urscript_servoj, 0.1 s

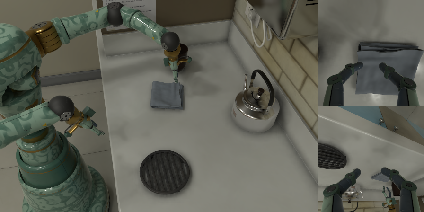R joints 109 36 -97 104 104 -59 -95, 419 0 140, 15 47 -87, -95 31 0, 28, tips 0 -20 97, 0 19 97. L joints 109 63 -112 74 -88 76 -51, 464 399 69, 15 8 -98, 48 -88 0, 21, tips 0 16 97, 0 -16 97. Torso joints 370. Camera 899 -394 868, -37 57 -73, 84 54 0
servoj([1.8986, 0.6227, -1.6870, 1.8189, 1.8126, -1.0292, -1.6512]) # right
rq_move(170) # right
set_thumb([0.000, -0.020, 0.097]) # right
set_index([0.000, 0.019, 0.097]) # right
servoj([1.9094, 1.0961, -1.9480, 1.2855, -1.5273, 1.3247, -0.8878]) # left
rq_move(190) # left
set_thumb([0.000, 0.016, 0.097]) # left
set_index([0.000, -0.016, 0.097]) # left
set_torso([0.370])

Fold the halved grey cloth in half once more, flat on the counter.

servoj([1.8944, 0.6222, -1.6895, 1.8184, 1.8096, -1.0257, -1.6520]) # right
rq_move(169) # right
servoj([1.8836, 1.0791, -1.9864, 1.2606, -1.5043, 1.2856, -0.8992]) # left
set_torso([0.372])
